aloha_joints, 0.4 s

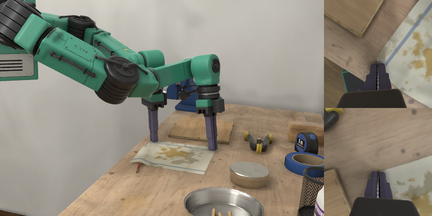R joints 55 24 -49 63 39 -97 90, 577 -280 15, 4 -21 -98, -92 -39 4, 2. L joints 82 -12 -103 68 84 -73 78, 452 -151 14, 6 -5 -100, -6 -100 5, 2. Torso joints 782. Camera -66 -1148 402, 46 85 -25, 88 -47 4
[1.434, -0.203, -1.793, 1.185, 1.458, -1.281, 1.370, 0.02, 0.959, 0.426, -0.859, 1.093, 0.679, -1.691, 1.578, 0.03, 0.782]

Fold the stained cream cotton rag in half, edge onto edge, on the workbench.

[1.434, -0.211, -1.792, 1.178, 1.457, -1.280, 1.355, 0.05, 0.944, 0.442, -0.850, 1.119, 0.683, -1.695, 1.575, 0.05, 0.782]
